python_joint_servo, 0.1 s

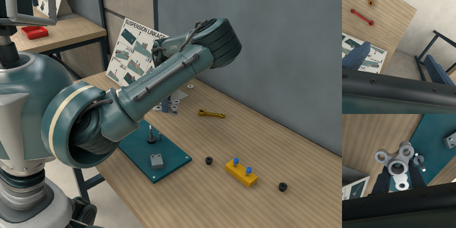R joints 125 32 -127 111 -66 65 128, 416 -137 137, 0 0 -100, -90 -44 0, 35. L joints -13 127 29 80 125 -106 9, 394 442 387, 0 0 -100, 0 100 0, 110. Torso joints 389. Base. Camera -222 -638 687, 65 49 -59, 60 -80 -1
right.servo_j([2.190, 0.551, -2.225, 1.939, -1.154, 1.143, 2.241])
right.gripper.move(0.035)
left.servo_j([-0.220, 2.219, 0.501, 1.400, 2.180, -1.854, 0.158])
left.gripper.move(0.110)
torso.move(0.389)
base.move(0.000, 0.000, 0.000)

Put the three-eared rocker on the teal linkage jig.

right.servo_j([2.210, 0.520, -2.231, 1.964, -1.138, 1.119, 2.425])
right.gripper.move(0.000)
